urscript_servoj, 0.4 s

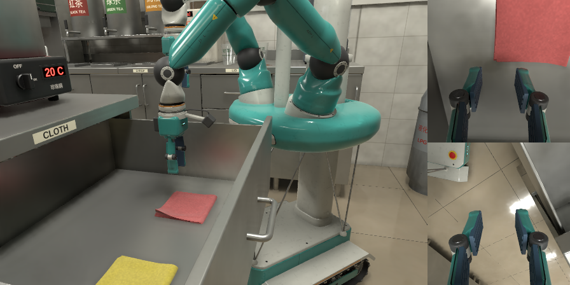R joints -31 33 96 -19 63 117, 452 -18 878, 0 0 -100, 97 25 0, 38. L joints -5 50 92 -30 44 -17, 541 156 697, -1 0 -100, 70 71 0, 38. Torso joints 409. Camera 780 811 990, -45 -83 -32, -88 48 -3
servoj([-0.5360, 0.5707, 1.6815, -0.3393, 1.0990, 2.0371]) # right
rq_move(154) # right
servoj([-0.0843, 0.8681, 1.6050, -0.5165, 0.7748, -0.3043]) # left
rq_move(154) # left
set_torso([0.409])

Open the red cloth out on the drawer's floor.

servoj([-0.5357, 0.5715, 1.6804, -0.3388, 1.0997, 2.0366]) # right
servoj([-0.0853, 0.8749, 1.6050, -0.5149, 0.7647, -0.3061]) # left
